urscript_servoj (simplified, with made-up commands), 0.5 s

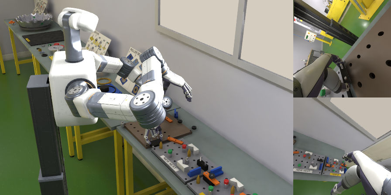R joints 108 50 -81 128 -103 93 -103, 461 -150 454, 0 0 -100, 100 0 0, 96, tips 15 -12 123, 21 106 124, 4 106 125, -13 107 122, -28 104 102. L joints 61 42 -98 77 118 -71 -145, 438 186 24, 10 -32 -94, 94 35 -1, 61, tips 15 -9 124, 23 -84 125, 7 -85 125, -10 -40 58, -21 -39 53. Torso joints 888. Base. Camera 133 -1459 1126, 14 88 -44, 99 -16 -1
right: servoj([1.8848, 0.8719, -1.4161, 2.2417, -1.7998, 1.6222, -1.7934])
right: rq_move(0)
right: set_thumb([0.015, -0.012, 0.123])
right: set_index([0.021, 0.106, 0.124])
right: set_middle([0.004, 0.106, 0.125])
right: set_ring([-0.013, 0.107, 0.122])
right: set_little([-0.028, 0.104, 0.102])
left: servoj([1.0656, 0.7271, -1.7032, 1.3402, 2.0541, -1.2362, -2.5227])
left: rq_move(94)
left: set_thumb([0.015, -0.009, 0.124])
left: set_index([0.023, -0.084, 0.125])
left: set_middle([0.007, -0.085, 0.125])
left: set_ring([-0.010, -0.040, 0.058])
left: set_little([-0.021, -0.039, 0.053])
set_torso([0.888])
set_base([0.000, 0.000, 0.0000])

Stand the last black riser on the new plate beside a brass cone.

right: servoj([1.8849, 0.8735, -1.4157, 2.2450, -1.7998, 1.6225, -1.7918])
left: servoj([1.1119, 0.7919, -1.6955, 1.4576, 2.0441, -1.2050, -2.3349])
left: rq_move(134)
left: set_thumb([0.016, -0.031, 0.122])
left: set_index([0.023, -0.073, 0.124])
left: set_middle([0.006, -0.075, 0.123])
left: set_ring([-0.010, -0.042, 0.056])
left: set_little([-0.021, -0.040, 0.052])
set_base([0.000, 0.000, 0.0001])
